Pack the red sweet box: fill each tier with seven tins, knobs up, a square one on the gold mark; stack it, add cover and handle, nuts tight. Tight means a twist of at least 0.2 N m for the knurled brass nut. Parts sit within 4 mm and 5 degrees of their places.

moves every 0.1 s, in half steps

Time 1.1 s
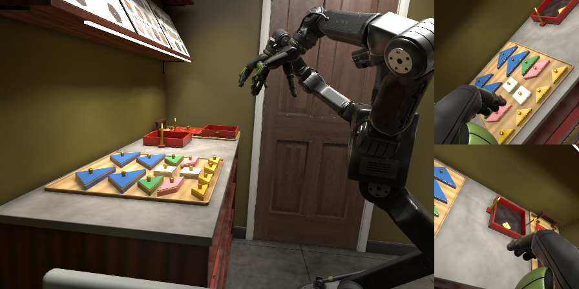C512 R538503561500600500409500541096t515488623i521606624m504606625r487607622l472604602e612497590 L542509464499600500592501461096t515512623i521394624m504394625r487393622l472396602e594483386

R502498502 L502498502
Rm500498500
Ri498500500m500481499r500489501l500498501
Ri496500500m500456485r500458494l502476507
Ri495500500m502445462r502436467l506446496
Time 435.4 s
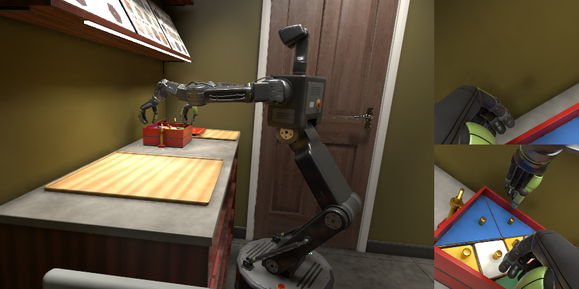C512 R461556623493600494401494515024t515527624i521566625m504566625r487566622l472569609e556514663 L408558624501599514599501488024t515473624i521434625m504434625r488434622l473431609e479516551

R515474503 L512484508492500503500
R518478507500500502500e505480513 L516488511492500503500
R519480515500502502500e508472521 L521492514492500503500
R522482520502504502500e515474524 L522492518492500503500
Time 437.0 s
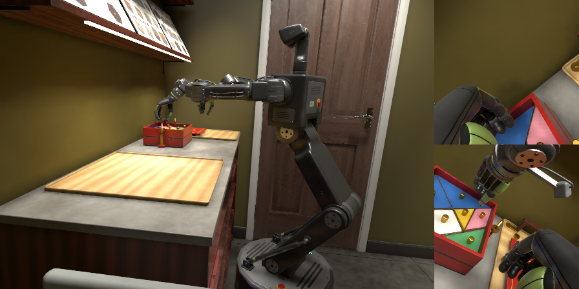C512 R483545649485599503406485531024t515527624i521566625m504566625r487566622l472569609e575505689 L424556640493600494599507486024t515473624i521434625m504434625r488434622l473431609e481514566

R544490549502510502500 L524506518496500503500
R541488545502510502500 L521502516496500503500
R538492540502508502500 L521508514496500501500
R531492537502508502500 L517504513496500501500
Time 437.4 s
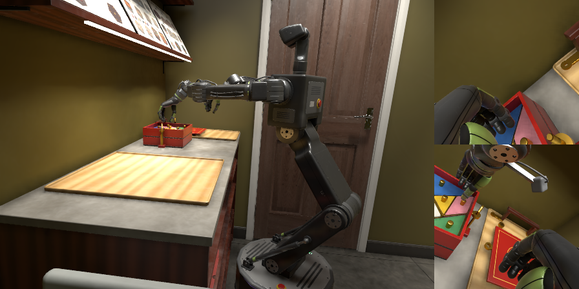C512 R491543659484599505409483537024t515527624i521566625m504566625r487566622l472569609e583505695 L428558644491599491599507486024t515473624i521434625m504434625r488434622l473431609e482514569

R525492528 L512502510
R518494519502504500500 L509502506
R510496508 L506500501
L504498499
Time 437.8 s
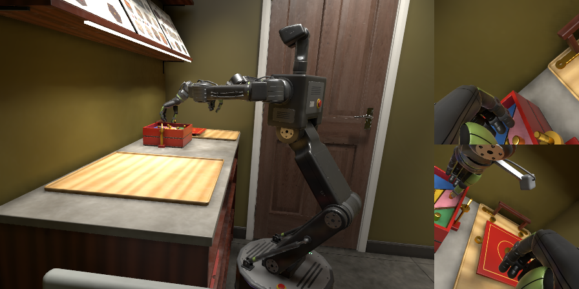C512 R495542663484598507410482540024t515527624i521566625m504566625r487566622l472569609e587505698 L430559646491599490599507486024t515473624i521434625m504434625r488434622l473431609e483514571

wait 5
L502498498
hold
hold
hold
L502500500
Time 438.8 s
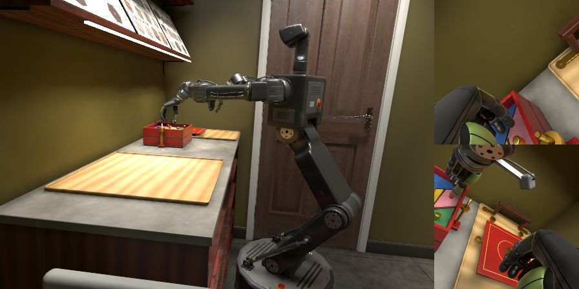C512 R495542663484598507410483540024t515527624i521566625m504566625r487566622l472569609e587504698 L430559645491599490599507486024t515473624i521434625m504434625r488434622l473431609e483514571

L502504500
L504508497
L506510497
L504510497
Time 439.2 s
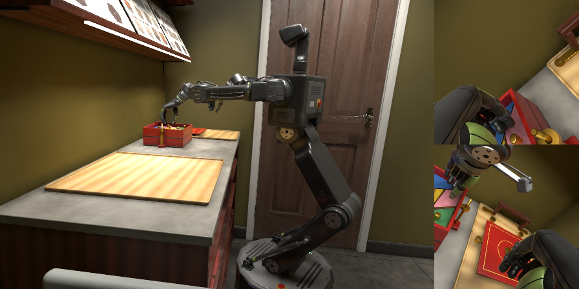C512 R495542663484598507410483540024t515527624i521566625m504566625r487566622l472569609e587504698 L430561645491599490599507486024t515473624i521434625m504434625r488434622l473431609e483515571

L504508499
L504508499
L504508499
L504506499
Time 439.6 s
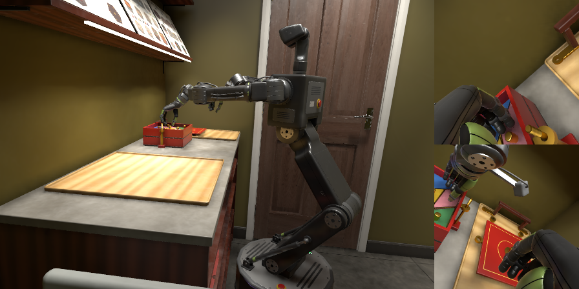C512 R495542663484598507410483540024t515527624i521566625m504566625r487566622l472569609e587504698 L430564645491599490599507486024t515473624i521434625m504434625r488434622l473431609e483516571

L504504499
L506500499
L506498497
L506498497
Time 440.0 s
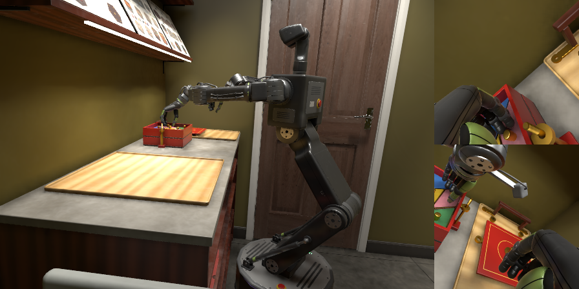C512 R495542663484598507410483540024t515527624i521566625m504566625r487566622l472569609e587504698 L431564645491599490599507486024t515473624i521434625m504434625r488434622l473431609e483517570

L506498499
L508498499
hold
L506498499
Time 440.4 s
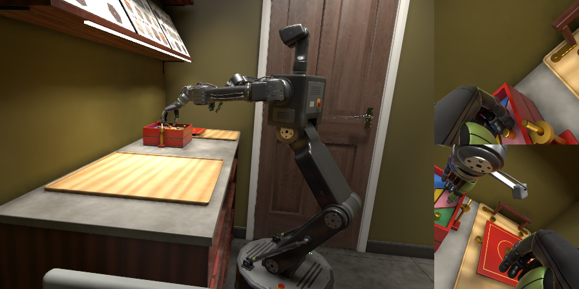C512 R495542663484598507410483540024t515527624i521566625m504566625r487566622l472569609e587504698 L432564645491599490599507486024t515473624i521434625m504434625r488434622l473431609e482517570

L506498499
L506498499
hold
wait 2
L498494500
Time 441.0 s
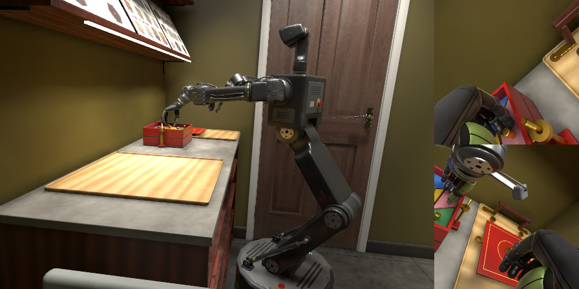C512 R495542663484598507410483540024t515527624i521566625m504566625r487566622l472569609e587504698 L432565645491599490599507486024t515473624i521434625m504434625r488434622l473431609e482517570

L494492501
L496486499
L500482498
L501476496
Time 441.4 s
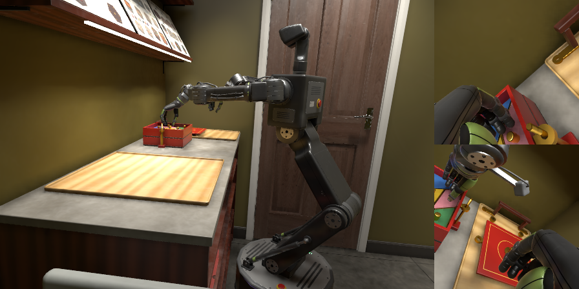C512 R495542663484598507410483540024t515527624i521566625m504566625r487566622l472569609e587504698 L431563645491599490599507486024t515473624i521434625m504434625r488434622l473431609e482516570

L503476495
L506480489
L511486482
L511490473e492492477
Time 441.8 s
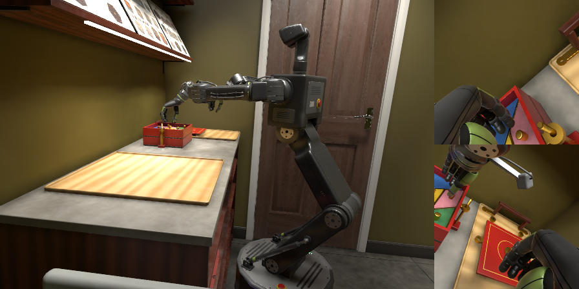C512 R495542663484598507410483540024t515527624i521566625m504566625r487566622l472569609e587504698 L432559643491599490599508486024t515473624i521434625m504434625r488434622l473431609e481515567

L513494469
L512496467
L512498467
L511502472
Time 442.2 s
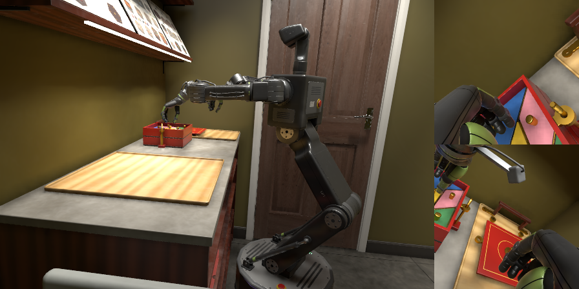C512 R495542663484598507410483540024t515527624i521566625m504566625r487566622l472569609e587505698 L434558637491599490599508486024t515473624i521434625m504434625r488434622l473431609e480514560

R502498500 L510506478
L506508487
L503510495
L502512500
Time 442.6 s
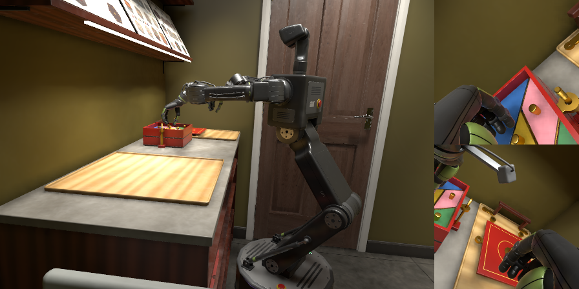C512 R495542663484598507410483540024t515527624i521566625m504566625r487566622l472569609e587505698 L435560633491599490599507486024t515473624i521434625m504434625r488434622l473431609e479515556

L504512499
L504512499
L502510500
L504506499
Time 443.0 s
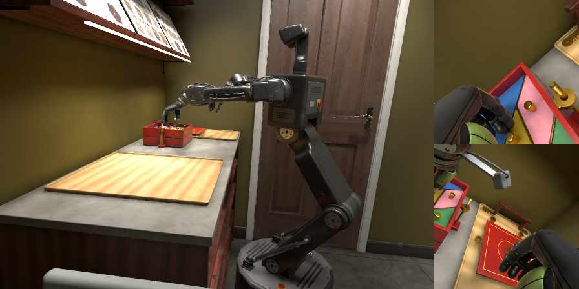C512 R495542663484598507410483540024t515527624i521566625m504566625r487566622l472569609e587505698 L435564633491599490599507486024t515473624i521434625m504434625r488434622l473431609e479517556

L506502499
L508500499
L508500499
L508498499
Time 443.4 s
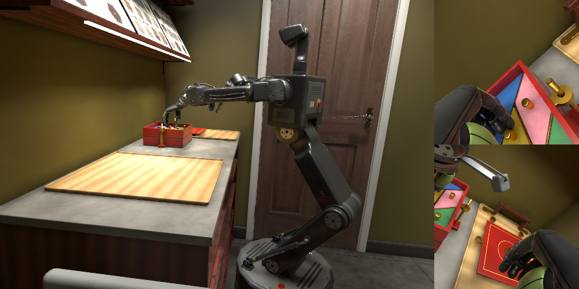C512 R495542663484598507410483540024t515527624i521566625m504566625r487566622l472569609e587505698 L436564633491599490599507486024t515473624i521434625m504434625r488434622l473431609e479517556

hold
L506496499
L506496499
hold
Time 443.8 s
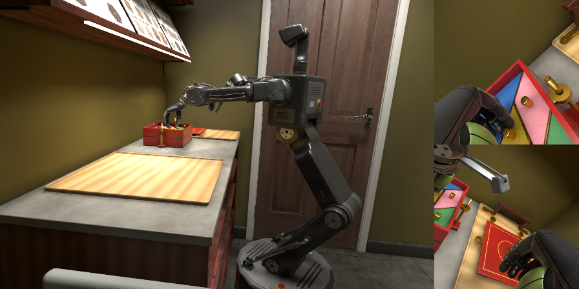C512 R495542663484598507410483540024t515527624i521566625m504566625r487566622l472569609e587505698 L436564633491599490599507486024t515473624i521434625m504434625r488434622l473431609e479517556

L504498501
hold
hold
hold
L498494500
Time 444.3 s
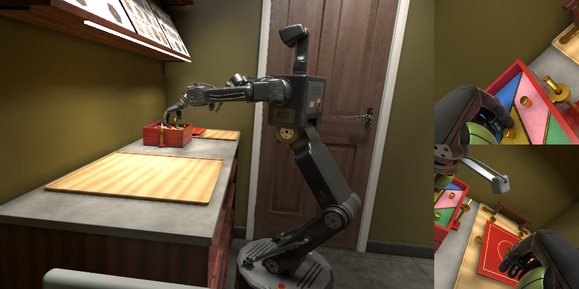C512 R495542663484598507410483540024t515527624i521566625m504566625r487566622l472569609e587505698 L437565633491599490599507486024t515473624i521434625m504434625r488434622l473431609e479518556

L496492501
L496486501
L500480498
L502476498
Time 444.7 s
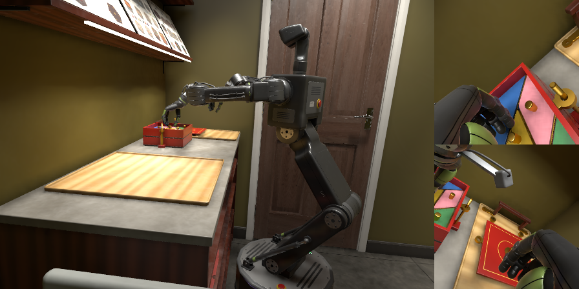C512 R495542663484598507410483540024t515527624i521566625m504566625r487566622l472569609e587505698 L435562633491599490599507486024t515473624i521434625m504434625r488434622l473431609e479517556

L503478495
L502484489
L501488482
L497492472e496490480
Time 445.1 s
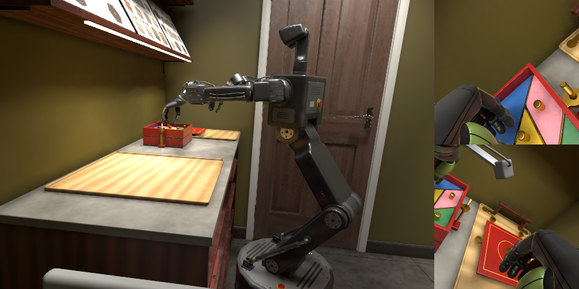C512 R495542663484598507410483540024t515527624i521566625m504566625r487566622l472569609e587505698 L435559630491599490599507486024t515473624i521434625m504434625r488434622l473431609e479515554

L495492464
L497494460
L499496462
L497498462
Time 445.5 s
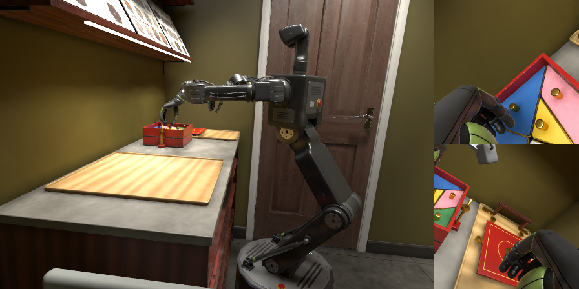C512 R495542663484598507410483540024t515527624i521566625m504566625r487566622l472569609e587505698 L434558622491599490599508486024t515473624i521434625m504434625r488434622l473431609e478514546

L497498462
L497500462
L495502462
L497502470
